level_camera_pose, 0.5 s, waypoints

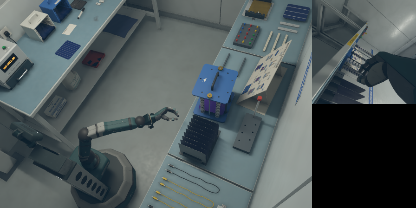R -105 1486 796, 91 10 -39, 40 -19 89, 10, tips 15 35 124, 24 59 126, 6 60 125. Base. Camera 1564, -14 85 52, 99 16 0
R474872449591510461540481589010t500500500i500500500m500500500 B500500500

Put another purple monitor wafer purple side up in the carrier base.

R500869440588500453547500588010
